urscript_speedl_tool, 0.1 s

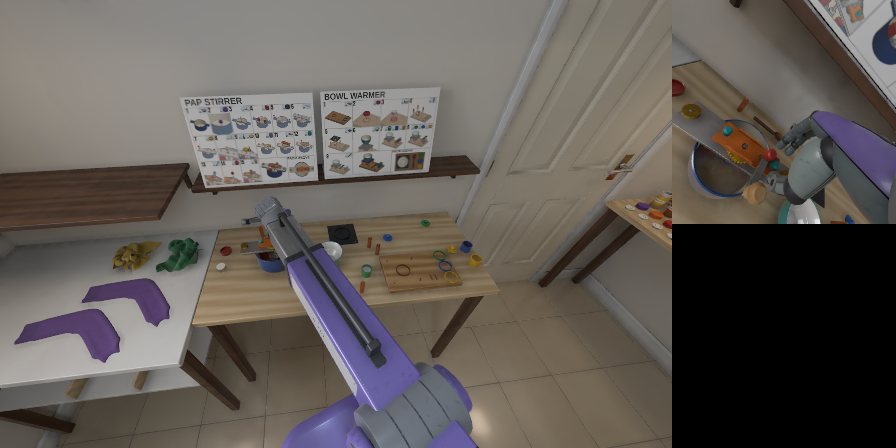R -216 697 699, 5 100 1, -10 0 99, 33, tips 15 24 121, 23 72 123, 6 72 123, -8 31 78, -18 32 70. Base. Camera 892, 0 69 73, 100 0 0

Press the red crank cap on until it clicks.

speedl(in_tool([0.008, 0.118, 0.002, 0.00, 0.00, 0.00]), a=5)
rq_move(165)
set_thumb([0.000, 0.000, 0.000])
set_index([0.000, 0.000, 0.000])
set_middle([0.000, 0.000, 0.000])
set_ring([0.000, 0.000, 0.000])
set_little([0.000, 0.000, 0.000])
set_base([0.000, 0.000, 0.00])
